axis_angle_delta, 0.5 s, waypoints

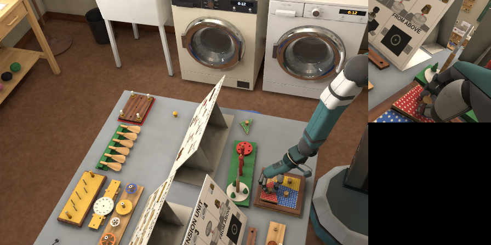R 488 -439 859, 32 3 -95, 37 -92 10, 8, tips 16 35 124, 24 59 125, 6 59 125. Base. Camera 1280 -290 2218, -55 -35 -76, -43 90 -10

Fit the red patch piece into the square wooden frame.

position: 0.1 -0.1 -0.9; rotation: 0.72 0.70 -0.01 3.8; gripper: 0.0; thumb: 0.0 0.4 -0.2; index: 0.0 -0.1 0.0; middle: 0.1 -0.3 0.0
base: 0.0 0.0 -0.1
